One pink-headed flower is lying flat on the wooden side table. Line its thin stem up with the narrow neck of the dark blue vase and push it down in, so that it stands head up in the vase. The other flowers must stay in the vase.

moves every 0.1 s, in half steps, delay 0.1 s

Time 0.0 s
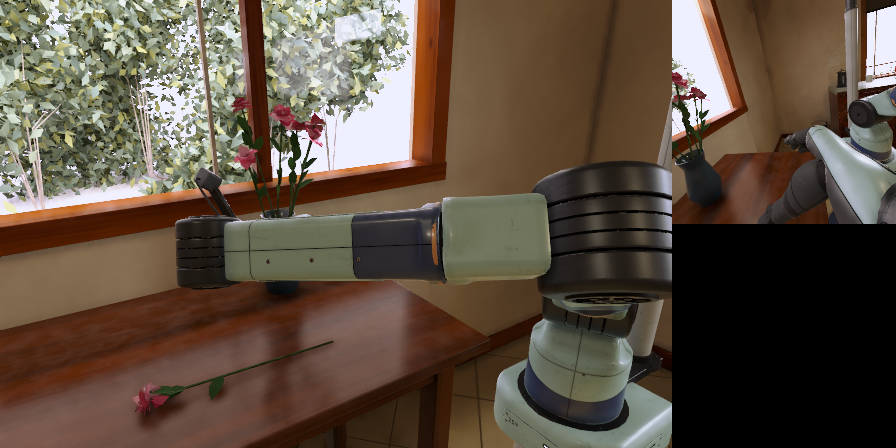C519 R484566417488559580590473534096t515488623i521606624m504606625r487607622l472604602e555532333

hold
Rm500498500
Ri498500500m500481499r500489501l500498501
Ri496500500m500456485r500458494l502476507
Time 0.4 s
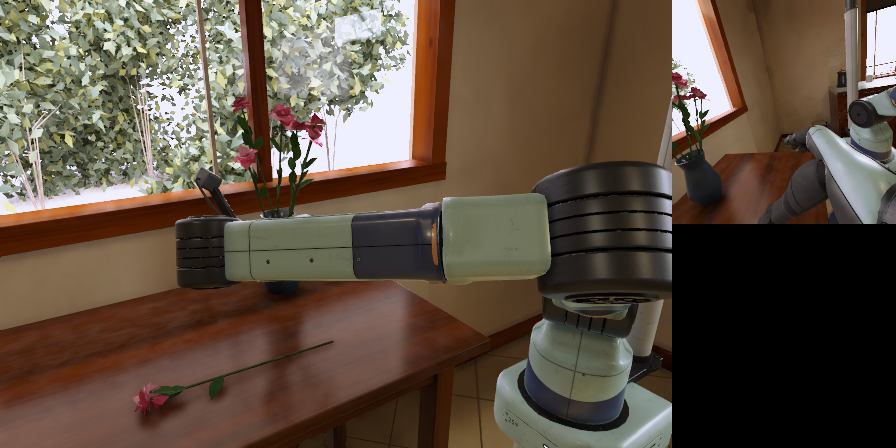C519 R484566417488559580590473534096t515488623i521606624m504605625r487607622l472604602e555532333

Ri495500500m502444462r502436467l506446496
Rm502457456r503448447l507438468
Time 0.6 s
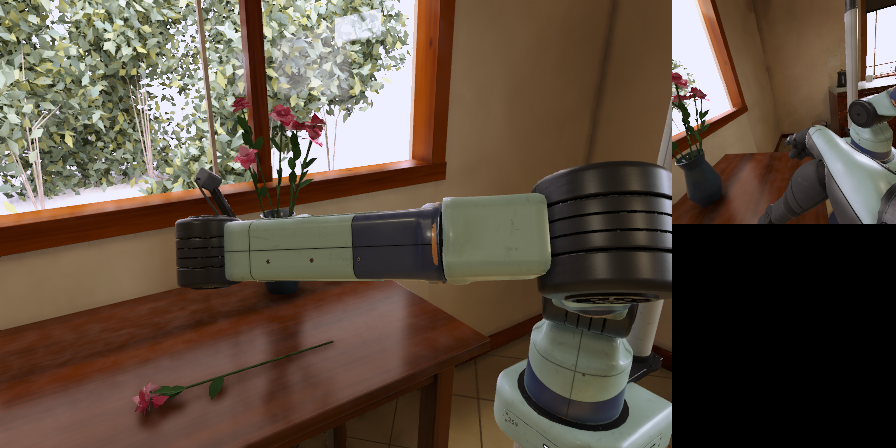C519 R484566417488559580590473534093t515488623i519606624m504585623r487592623l472599605e555532333

Ri498500500m502481468r502476454l504461454
Rm501495486r501496475l502487462
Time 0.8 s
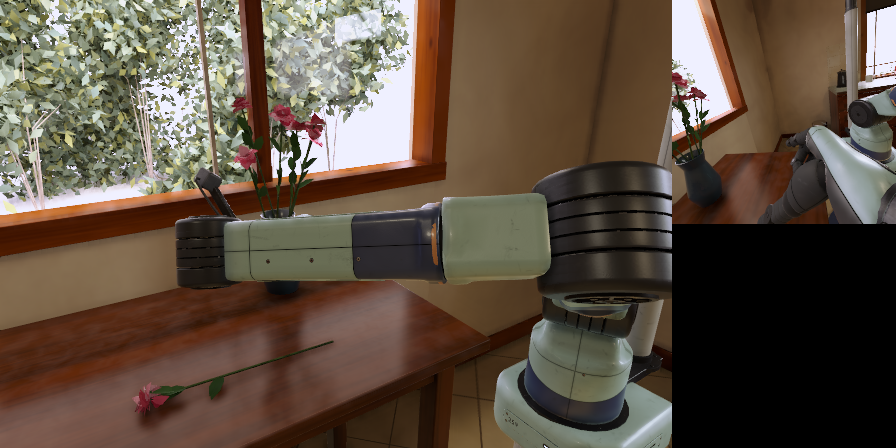C519 R484566417488559580590473533072t515488623i516604624m506545586r490540581l478542588e555532333

Rm500499494r500500493l500501484
Rt500501500i499499500m500500495r500500496l501500495
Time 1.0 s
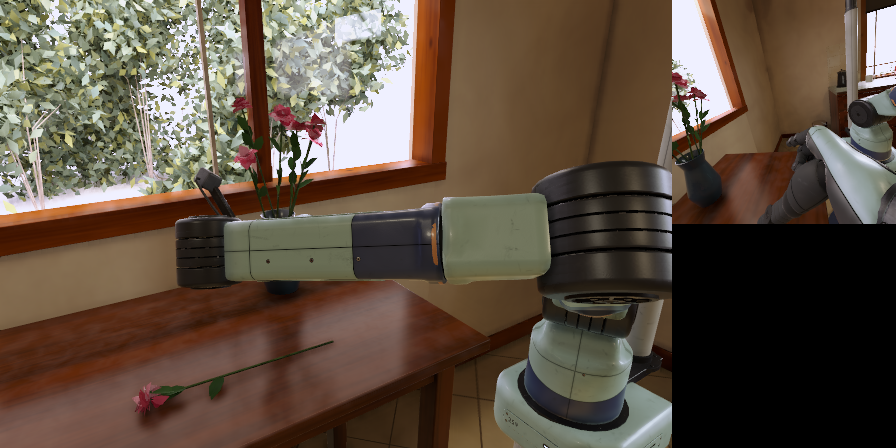C519 R484566417488559580590473533072t515488623i516605624m506543579r490540569l478539563e555532333

R496504499499496496500t500511501i499489501l501500497
R488512500497492492500t500512501r500500499
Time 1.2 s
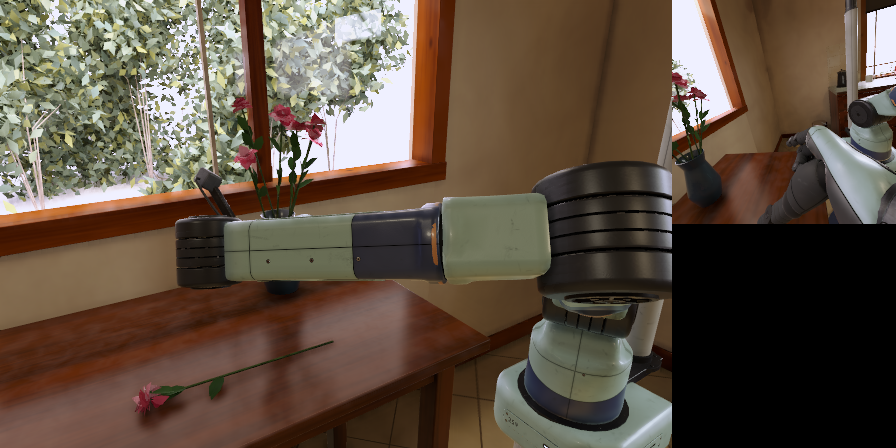C519 R484566417488559580590473534070t515489623i515604624m506543575r490540567l479539561e555532333

R478522499494486483500t500515501i500485501l500500499
R468532500489480474500t500513500i500487500
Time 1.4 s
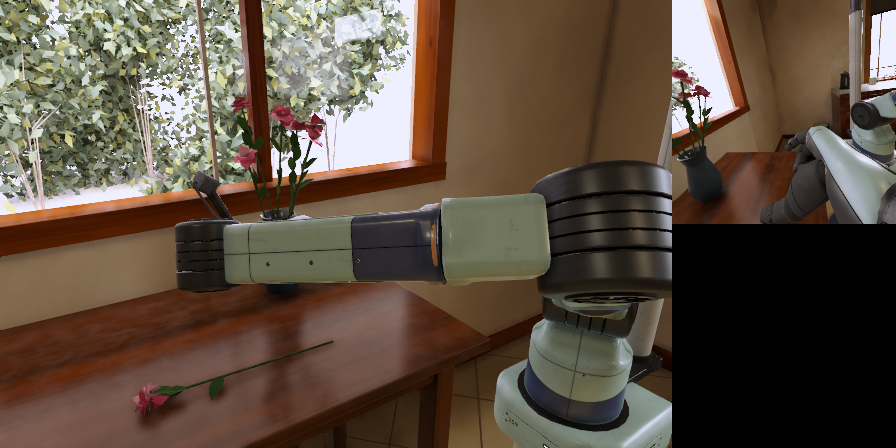C519 R483567417487560579589472536058t515496624i515596625m506544574r490540566l479539560e555532333

R454542498486472466500t500513500i500487500
R442552496485466460500t500513500i500488500
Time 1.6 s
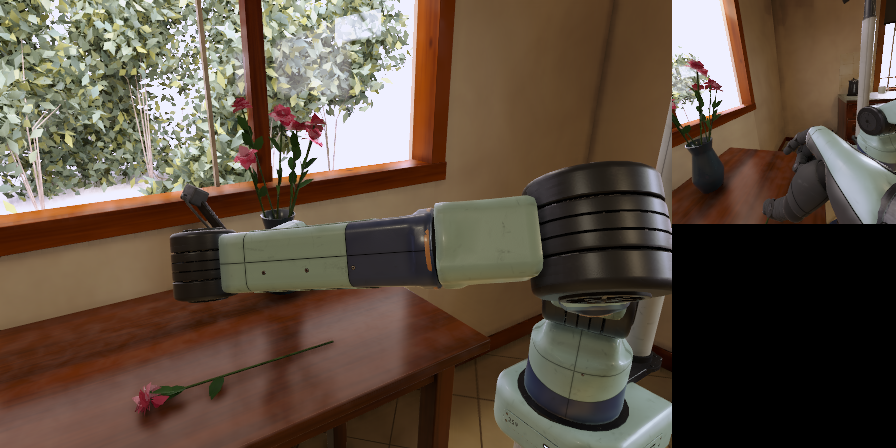C519 R480571417488564576583464544044t515506624i515586625m506544574r490540566l479539560e553532334

R432558495484462455500t500512500i500488500
R428560494482460455500t500510500i500488500
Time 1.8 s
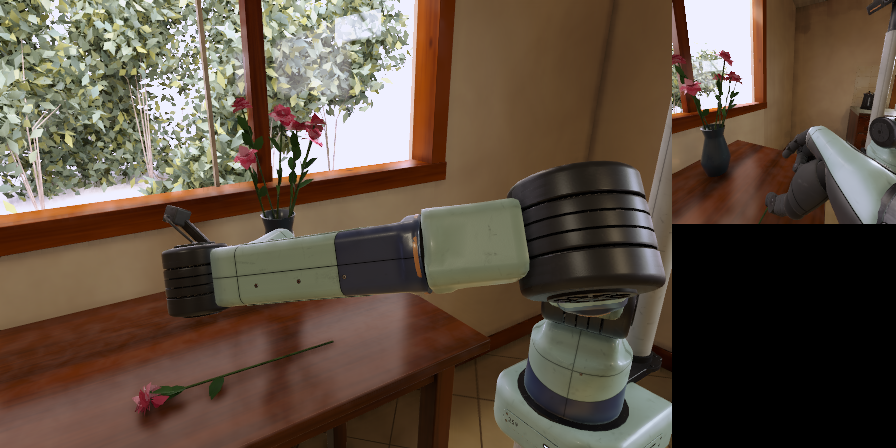C519 R475575417488568573575458551035t515512624i515581625m506544574r490540566l479539560e551533335

R424562496482460455500t500509500i500489500
R422564493482460455500t500509500i500495500
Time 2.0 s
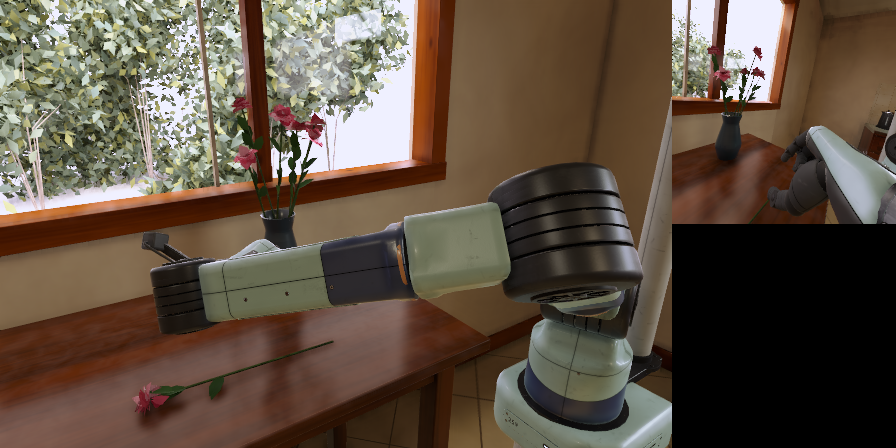C519 R467582416490575566557450565023t515520624i515572625m506543574r490540566l479539560e548533337

R420566493482460453500t500501500
R420566493482460453500t500507498i501490498m500500499r500500499l500500499
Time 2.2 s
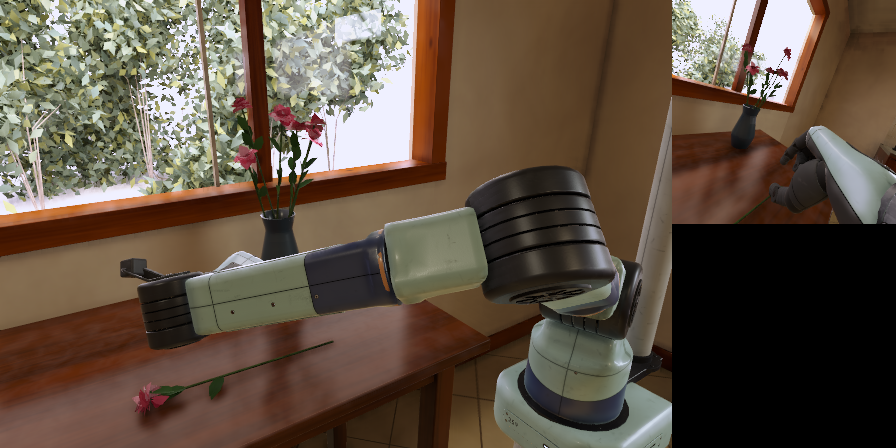C519 R460588415494579561541446574016t515525624i515568625m506543574r490540566l479539560e544535339

R420568493482460455500t500503500i500498500m500500501r500501500l501500500
R420572493482460455500t501511497i502489497m500500499r500500499l501500499
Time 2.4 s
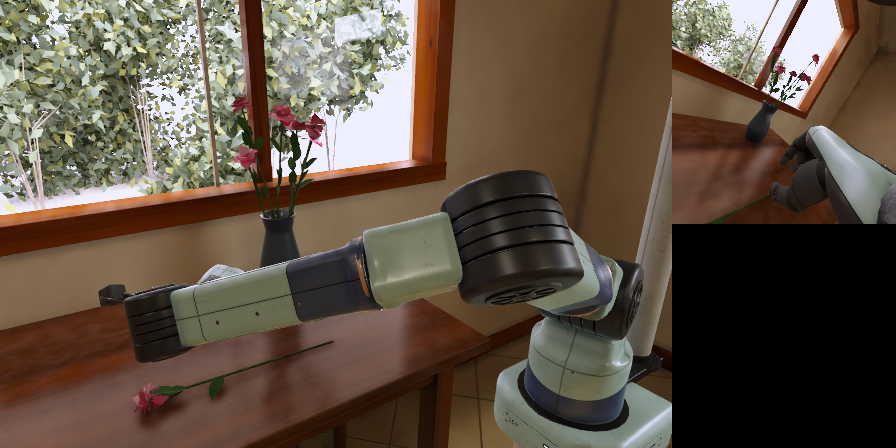C519 R453594414499583556523446581012t515527624i516564625m506543574r490540566l478539559e539536342

R422574495482460455500t500500501i500503501m500500501r500500501l501500500
R426576498482460455500t501506498i501492498m500500499r500500499l500500499
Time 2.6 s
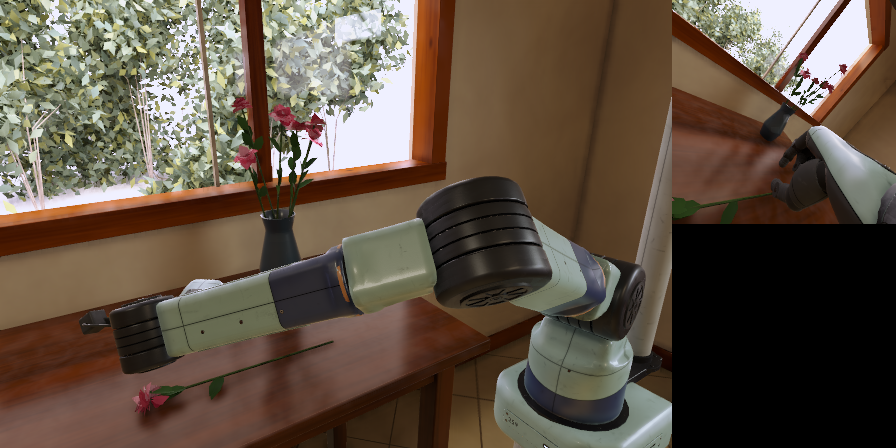C519 R447600413503585552509448585009t515529624i516563625m506543574r490540566l479539559e535538346

R433578501482462457500t499496501i498504501m500500501r500500501l500500501
R443576504483464459500i499504501
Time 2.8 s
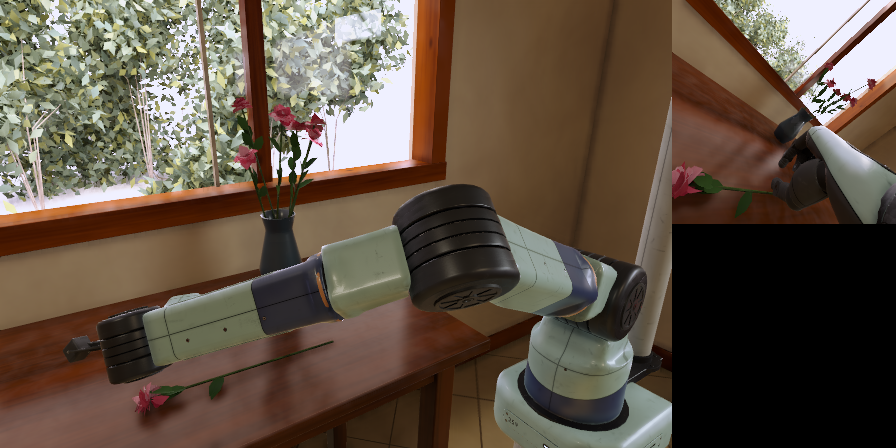C519 R439608413512587548486454588005t516532623i516560624m506543574r490540565l479539559e530541350

R455572506485468464500t499495502
R467562508486472468500
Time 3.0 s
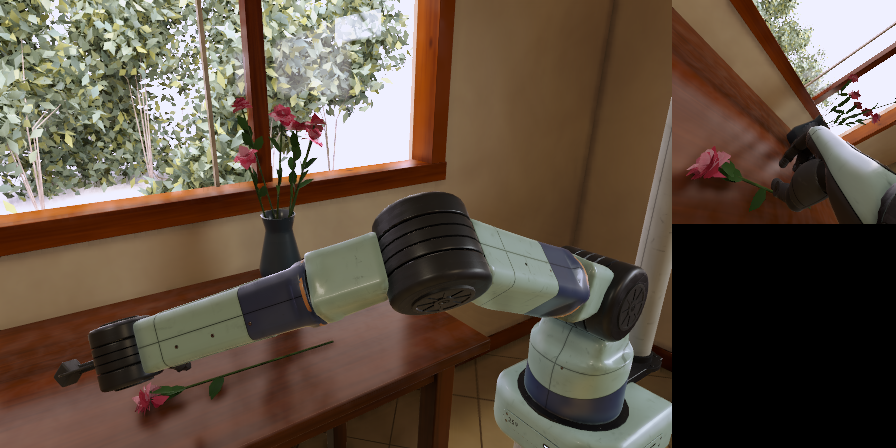C519 R434615413518587545471461587009t515529624i515564625m506543575r490540566l479539560e525544354

R477552507489478474500
R485540506493482481500
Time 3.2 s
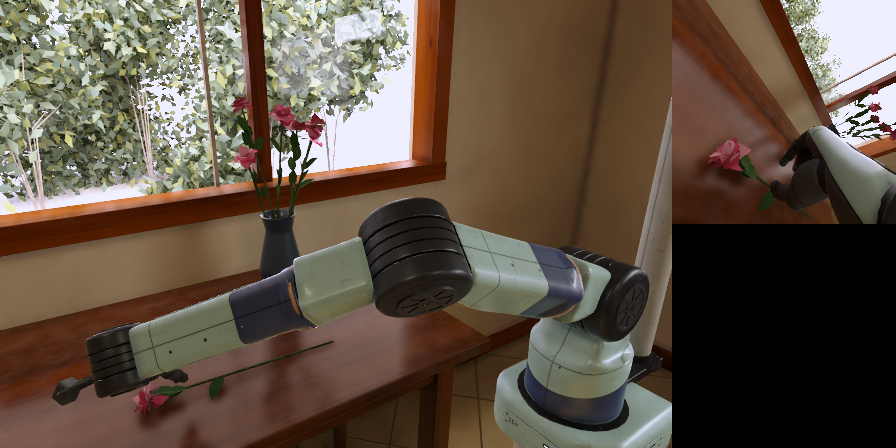C519 R432621413524587543460468586012t515527625i515565625m506543575r490540566l479539560e522547357

R491528505495488489500
R495512503497494495500
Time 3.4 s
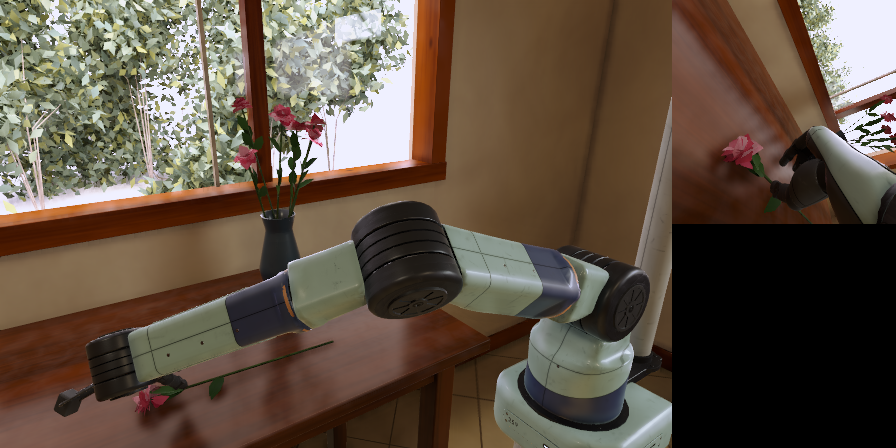C519 R430625414527586543454473584012t515527625i515565625m506543575r490540566l479539560e520548360

hold
hold
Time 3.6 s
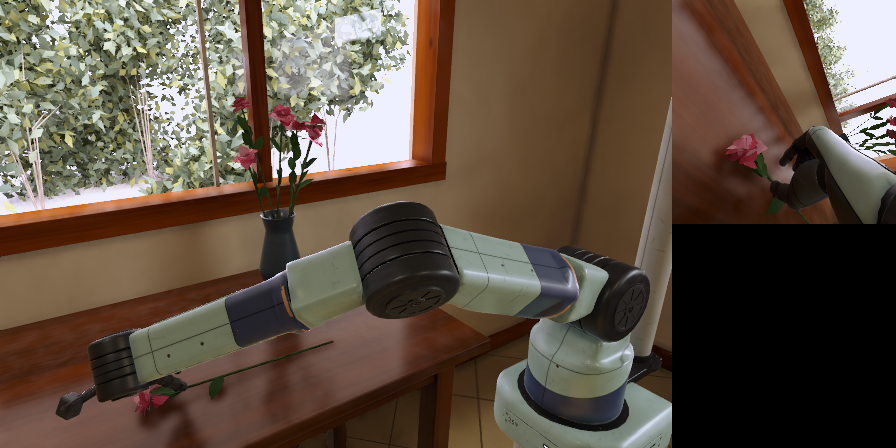C519 R430626414527586542452474584012t515527625i515565625m506543575r490540566l479539560e519548360

hold
R500502500
R500508498
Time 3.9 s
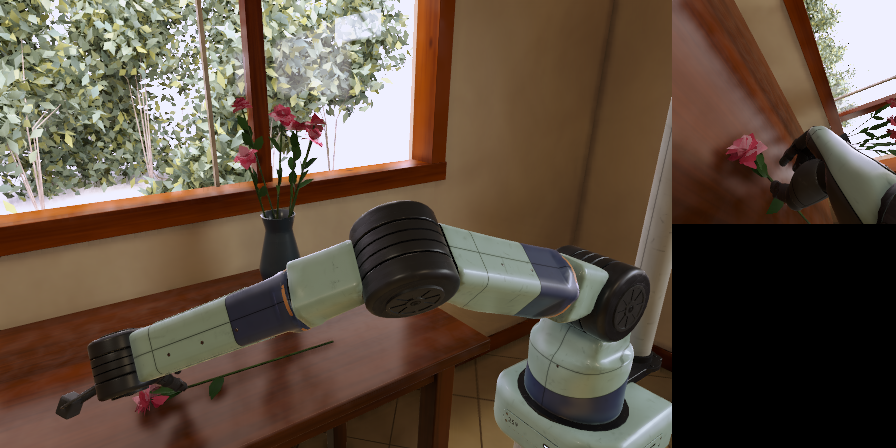C519 R430626414527587542452474584012t515527625i515565625m506543575r490540566l479539560e519548360

R500512498
R498514498500498500500
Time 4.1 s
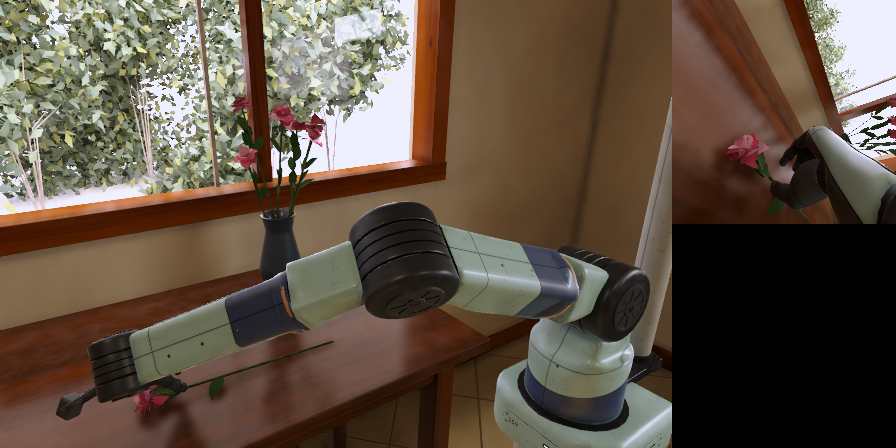C519 R430627414527587542452474584012t515527625i515565625m506543575r490540566l479539560e519549360

R498514500
R498514502
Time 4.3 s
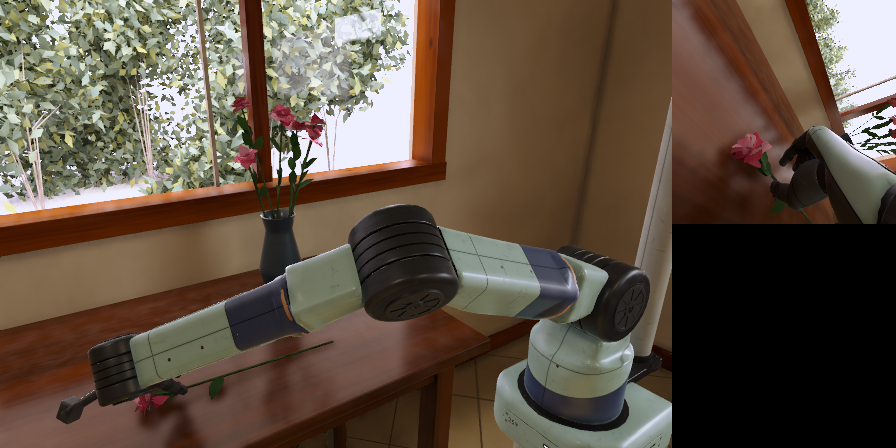C519 R430627414527587542452474584012t515527625i515565625m506543575r490540566l479539560e519549360

R498514502500498500500
R498512502
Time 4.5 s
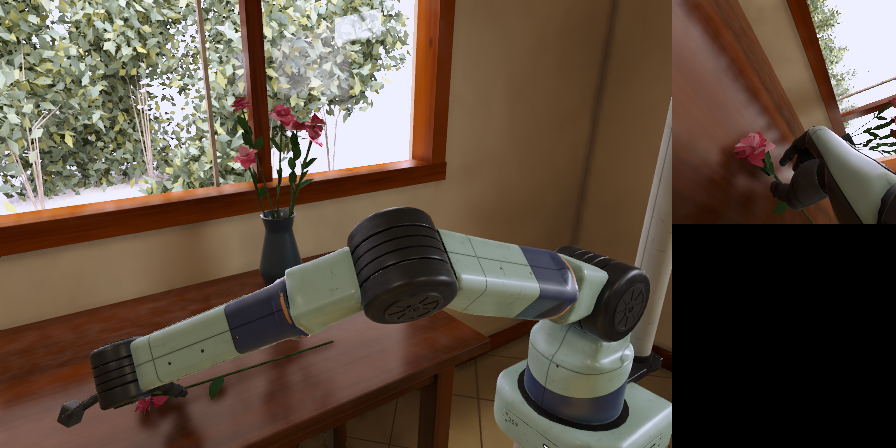C519 R430629414527587542451474583012t515527625i515565625m506543575r490540566l479539560e519550360

R500512502
R500512502
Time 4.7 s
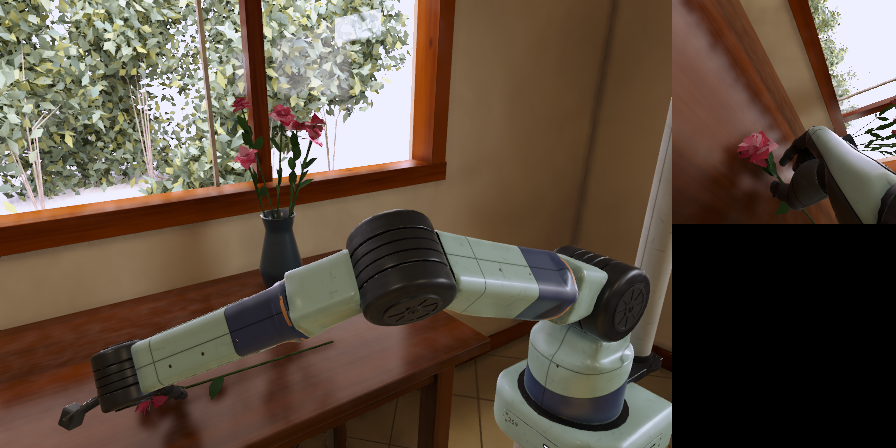C519 R429630414526587543451474583012t515527625i515565625m506543575r490540566l479539560e518551360

R498514502
R498514502
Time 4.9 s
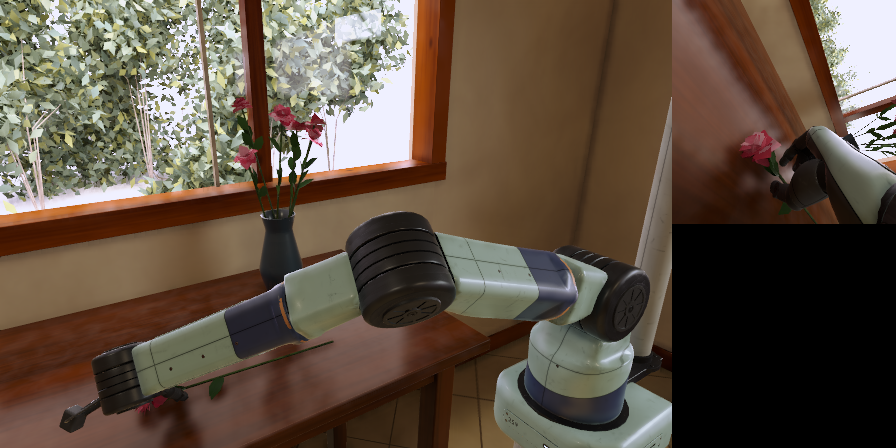C519 R430631414526587543451474583012t515527625i515565625m506543575r490540566l479539560e518551360

R498514502
R497512504
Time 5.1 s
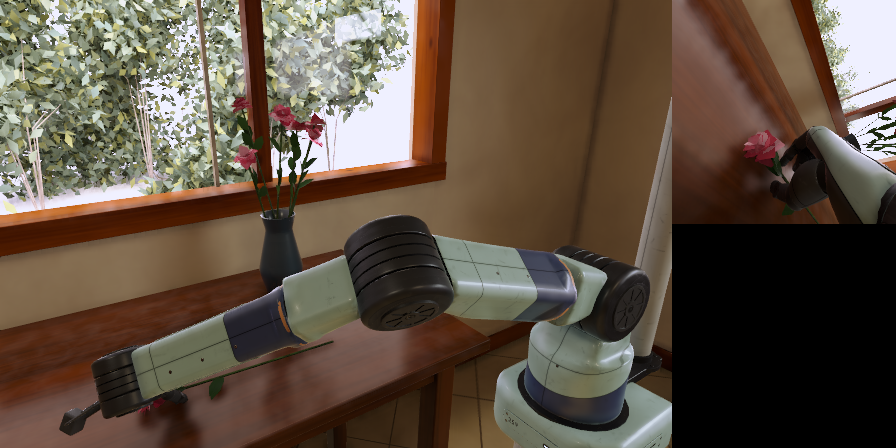C519 R429633414526587543451474583012t515527625i515565625m506543575r490540566l479539560e518552360

R497514504
R502498500
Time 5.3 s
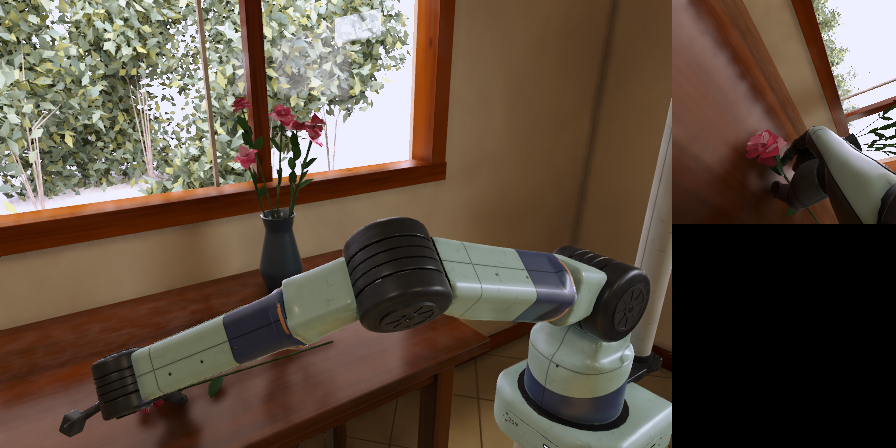C519 R429633415526587543451474583012t513527625i515565626m506543575r490540566l479539560e517553360

Rt503500500
Rt504500500
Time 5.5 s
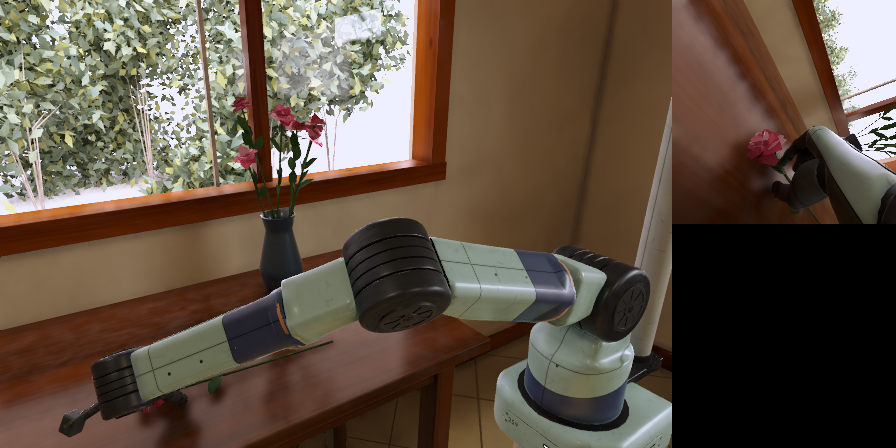C519 R429633415526587542451475583012t514528625i515565626m506543575r490540566l479539560e517553361

Rt501500500
hold
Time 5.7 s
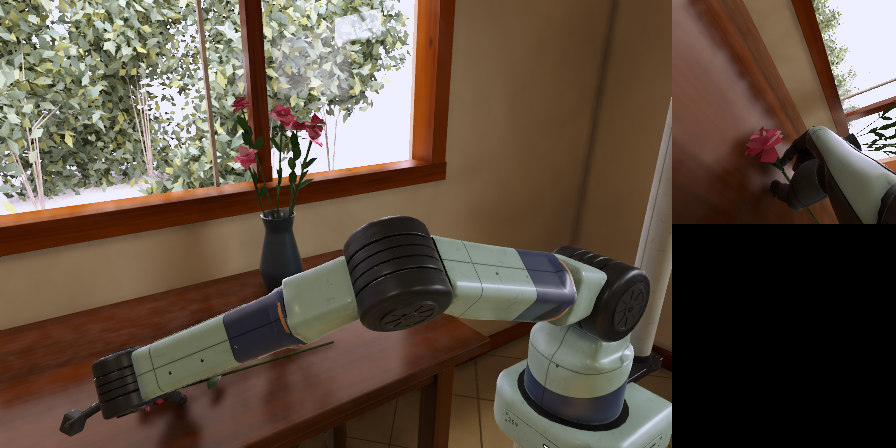C519 R429633414526587543451474583012t516528625i515565626m506543575r490540566l479539560e518553360

hold
Rt499505500i500495500
hold
Rt500505500i500494500
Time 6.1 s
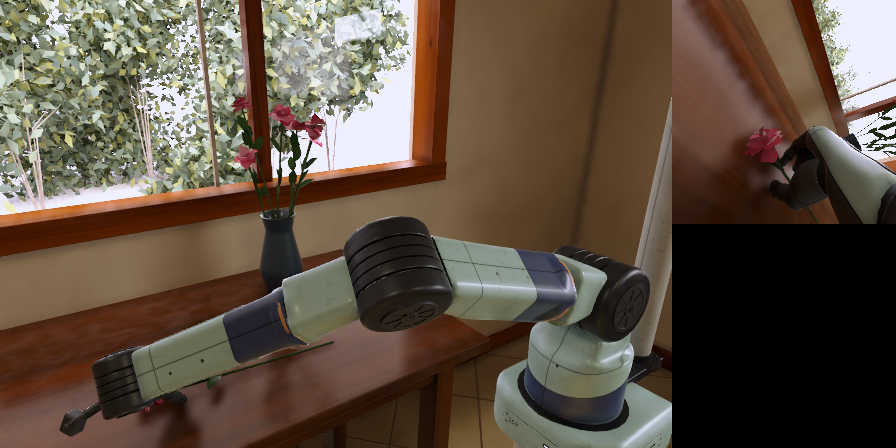C519 R429633414526587543451474583011t515528625i515565626m506543575r490540566l479539560e518553360

Rt500505500i500500499
Rt500505500i500501500
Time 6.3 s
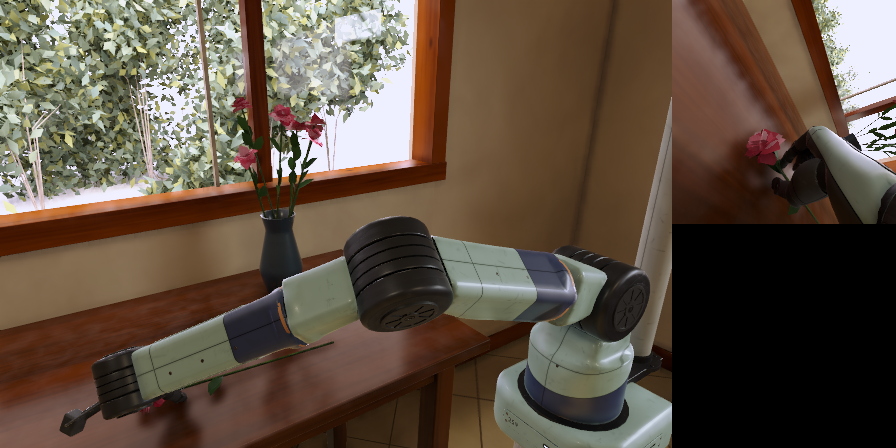C519 R429633415526587543451474583005t515532625i515561626m506543575r490540566l479539560e518553360

Rt500505500
Rt500505500
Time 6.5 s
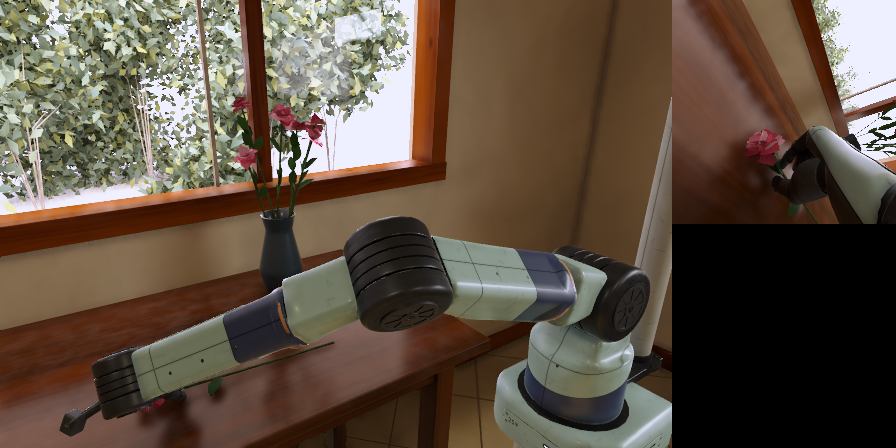C519 R429633415526587543451474583003t515534625i515561625m506543575r490540566l479539560e518553360

Rt500505500
Rt500505500
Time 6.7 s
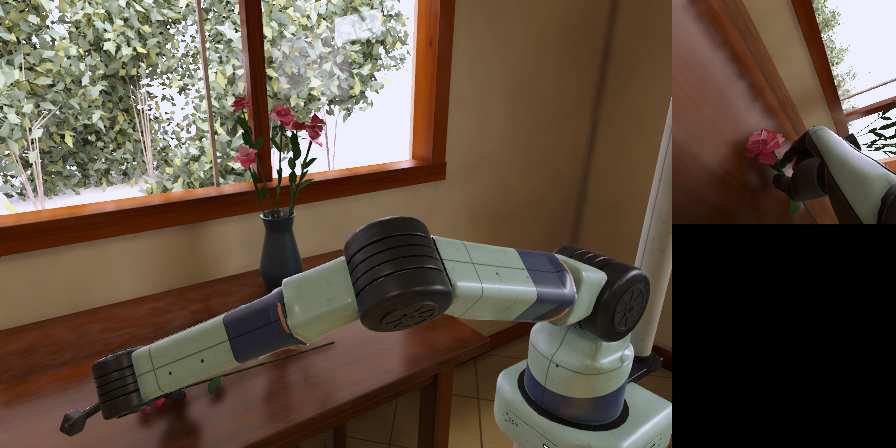C519 R429633414526587543451474583001t515537625i515562626m506544575r490540566l479539560e518553360

Rt500503499i500495499m500500499r500500499l500500499
Rt501506497i501490497m500500497r500500497l500500498
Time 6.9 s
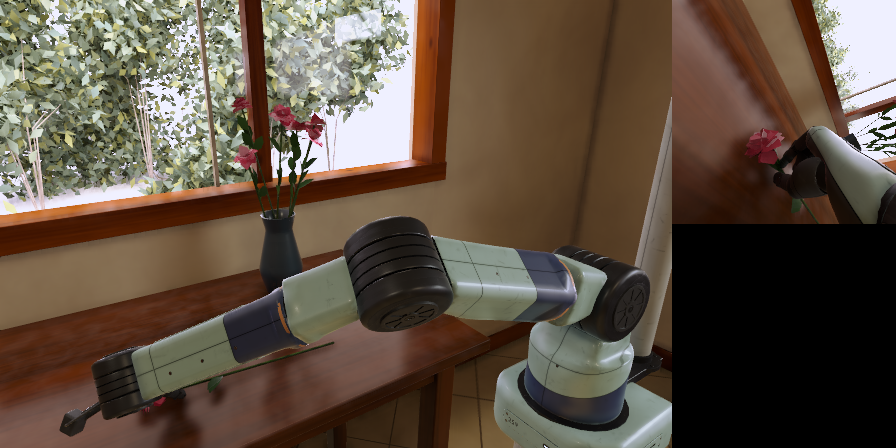C519 R429633414526587543451474583000t515540625i515563626m506544575r490540566l479539560e518553360

Rt501506497l501500497
Rt501507497i501493498m500500497r500500497
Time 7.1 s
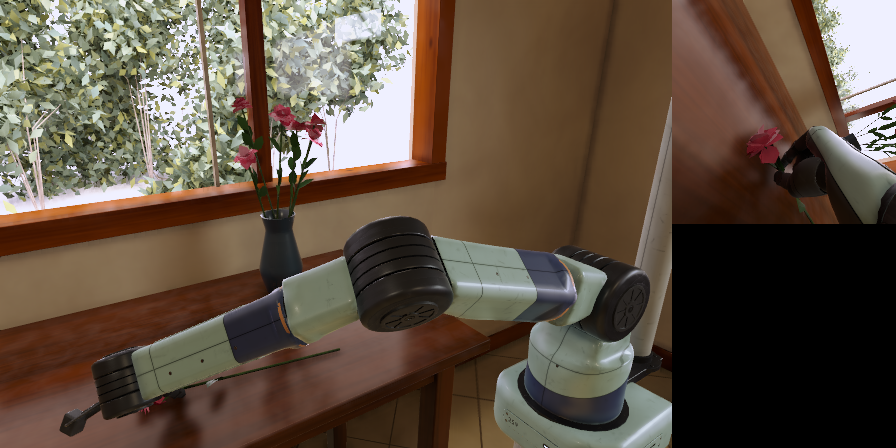C519 R429633414526587543451474583000t515541624i516560625m506544574r490540565l479539559e518553360

Rm500500497r500500497l501501497
Rm500500497r500500497
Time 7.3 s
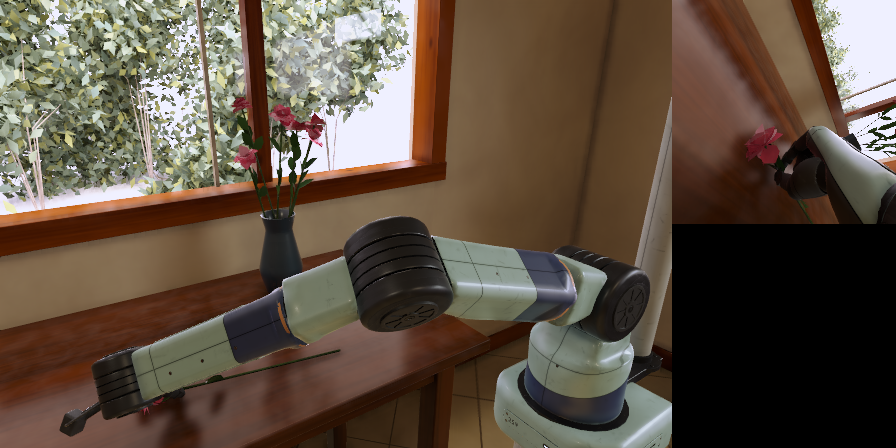C519 R429633415526587543451474583000t515542624i516559625m506544572r490540563l479539557e518553360

Ri501493498m500500497r500500497l500500498
Rm500500497r500500497l500500498
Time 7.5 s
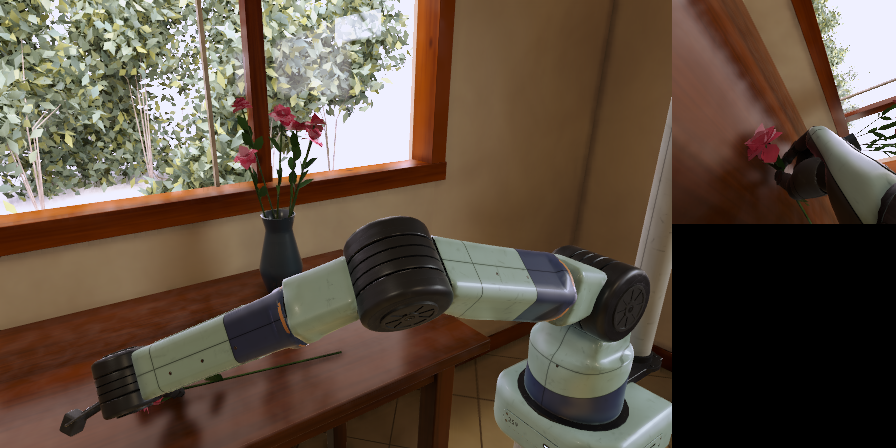C519 R429633414526587543451474583000t515543623i516559625m506544570r490540562l479539556e518553360

hold
Rm500500497r500501498l500501498
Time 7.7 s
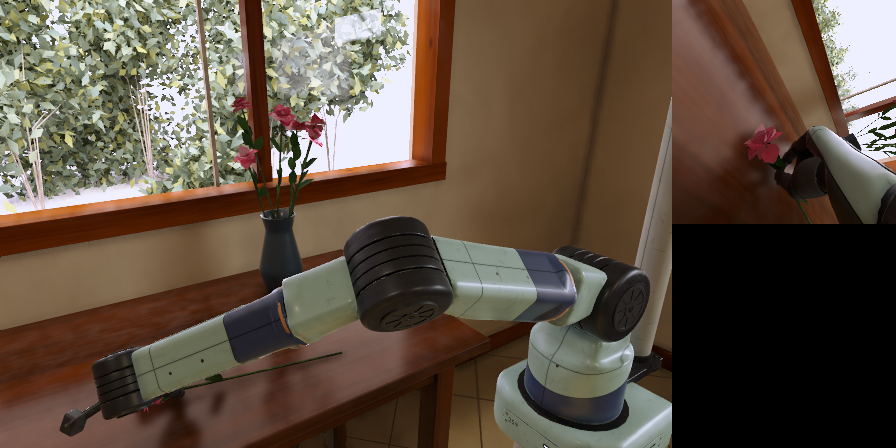C519 R429633414526587543451474583000t515543623i516559625m506544568r490540560l479539555e518553360

hold
hold
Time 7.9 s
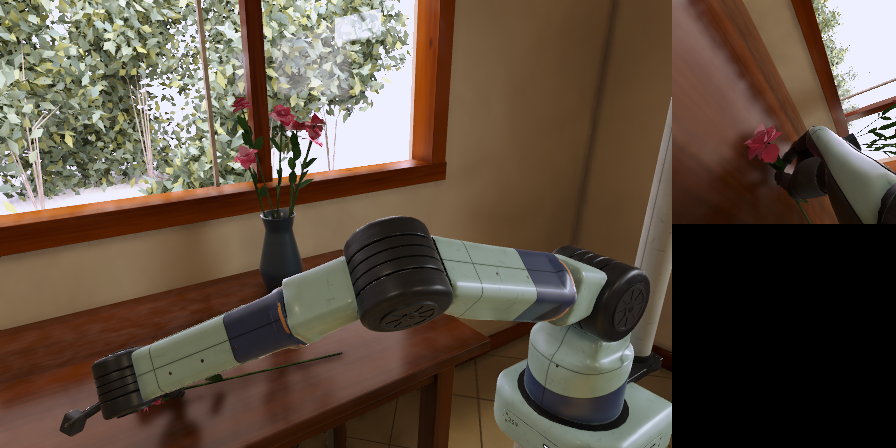C519 R429633414526587543451474583000t515543623i516559625m506544567r490540559l479540553e518553360

Rt501505499m500501498r499501499l500501499
R499490504
R497472510500500502500
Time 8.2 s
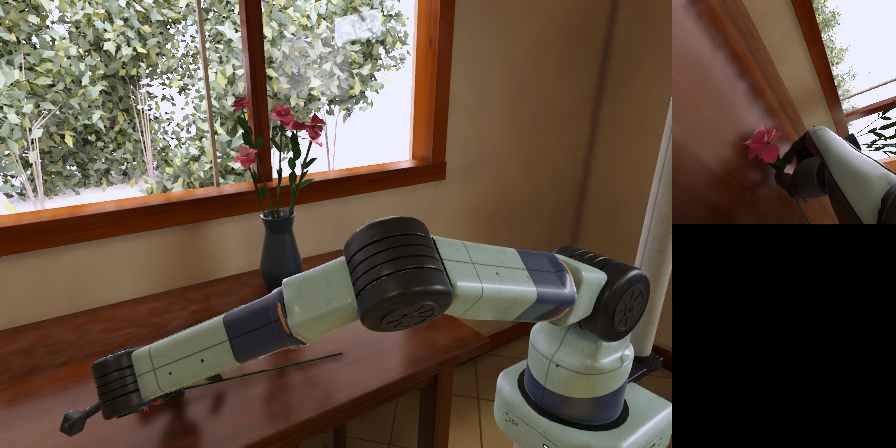C519 R429633414526587543451474583000t515542623i516559625m506544565r490541558l479541553e518553360

R494446517501500506500t501506498r500501499
R491424523501502510500t500502499i500499500m500500501r500501500
